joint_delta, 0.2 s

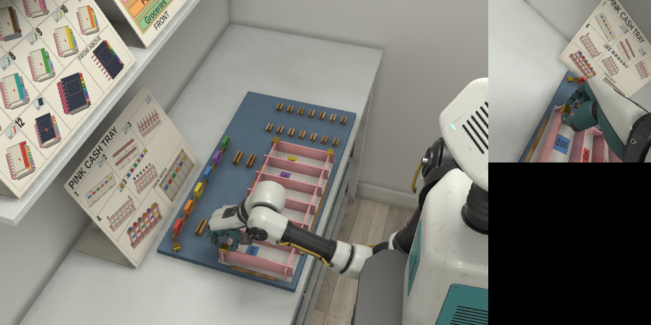R joints 6 -1 106 -4 -74 5, 476 -239 82, 2 -1 -100, 100 -10 3, 11, tips 15 29 124, 15 65 125, 7 45 63, -10 43 56, -22 42 51. Torso joints 457. Base. Camera 193 626 1261, 18 -69 -70, -97 -23 -2

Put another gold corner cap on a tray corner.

R492501529502480499502t500499501i500501500m500500502r500500502l500499502 B500500500
